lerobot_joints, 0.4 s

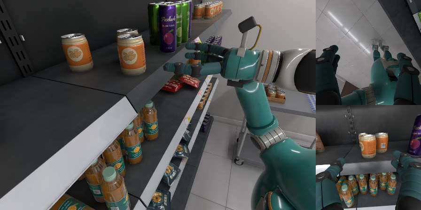R joints 161 52 -96 86 -126 115 -17, 413 -222 455, 68 -73 0, -73 -68 -1, 106, tips 0 -62 146, 12 61 147, -12 61 147. L joints 129 73 -78 89 -55 115 -38, 381 242 145, 0 0 -100, 0 -100 0, 126, tips 0 75 145, 12 -74 147, -12 -74 147. Torso joints 487. Camera 588 118 578, -26 -80 -54, -94 34 -5
{"right_j1.pos": 160.7, "right_j2.pos": 52.5, "right_j3.pos": -95.6, "right_j4.pos": 86.0, "right_j5.pos": -125.6, "right_j6.pos": 115.4, "right_j7.pos": -16.9, "right_grip.pos": 84, "right_thumb_x.pos": 0.0, "right_thumb_y.pos": -61.9, "right_thumb_z.pos": 145.6, "right_index_x.pos": 11.5, "right_index_y.pos": 60.8, "right_index_z.pos": 146.8, "right_middle_x.pos": -11.5, "right_middle_y.pos": 60.6, "right_middle_z.pos": 146.8, "left_j1.pos": 128.7, "left_j2.pos": 72.9, "left_j3.pos": -77.6, "left_j4.pos": 89.0, "left_j5.pos": -55.2, "left_j6.pos": 115.2, "left_j7.pos": -38.1, "left_grip.pos": 100, "left_thumb_x.pos": 0.0, "left_thumb_y.pos": 75.1, "left_thumb_z.pos": 145.4, "left_index_x.pos": 11.5, "left_index_y.pos": -74.1, "left_index_z.pos": 146.5, "left_middle_x.pos": -11.5, "left_middle_y.pos": -74.1, "left_middle_z.pos": 146.5, "t1.pos": 486.8}

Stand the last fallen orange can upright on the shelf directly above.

{"right_j1.pos": 163.1, "right_j2.pos": 51.1, "right_j3.pos": -97.7, "right_j4.pos": 86.1, "right_j5.pos": -122.6, "right_j6.pos": 115.8, "right_j7.pos": -15.4, "right_grip.pos": 85, "right_thumb_x.pos": 0.0, "right_thumb_y.pos": -62.8, "right_thumb_z.pos": 145.6, "right_index_x.pos": 11.5, "right_index_y.pos": 61.4, "right_index_z.pos": 146.7, "right_middle_x.pos": -11.5, "right_middle_y.pos": 61.1, "right_middle_z.pos": 146.7, "left_j1.pos": 128.6, "left_j2.pos": 72.8, "left_j3.pos": -77.7, "left_j4.pos": 88.9, "left_j5.pos": -55.3, "left_j6.pos": 115.2, "left_j7.pos": -38.1, "left_grip.pos": 100, "left_thumb_x.pos": 0.0, "left_thumb_y.pos": 75.2, "left_thumb_z.pos": 145.4, "left_index_x.pos": 11.5, "left_index_y.pos": -74.1, "left_index_z.pos": 146.5, "left_middle_x.pos": -11.5, "left_middle_y.pos": -74.1, "left_middle_z.pos": 146.5, "t1.pos": 486.9}
